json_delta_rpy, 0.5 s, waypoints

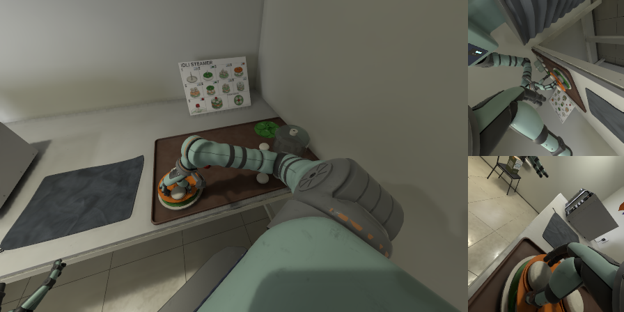R 387 -110 1066, 0 0 -100, 58 81 0, 60, tips 13 3 104, 18 76 105, 3 75 106. L 369 224 1140, 90 -38 -21, 39 92 0, 81, tips 13 10 103, 18 -89 104, 3 -90 105. Base. Head -44 47. Camera 52 -54 1550, 49 -47 -73, -69 -72 0

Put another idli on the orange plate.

{"right": {"position": {"x": -17.3, "y": -34.9, "z": 30.6}, "rotation": {"roll": 0.3, "pitch": 0.4, "yaw": -2.9}, "grip": 0.83, "thumb": {"thumb_x": 0.0, "thumb_y": -4.0, "thumb_z": 0.0}, "index": {"index_x": 0.0, "index_y": 4.0, "index_z": 0.0}, "middle": {"middle_x": 1.0, "middle_y": 4.0, "middle_z": 0.0}}, "left": {"position": {"x": 0.2, "y": 0.4, "z": 0.0}, "thumb": {"thumb_x": -0.1, "thumb_y": -0.1, "thumb_z": 0.0}, "index": {"index_x": 0.0, "index_y": 0.1, "index_z": 0.0}, "middle": {"middle_x": 0.0, "middle_y": 0.1, "middle_z": 0.0}}}
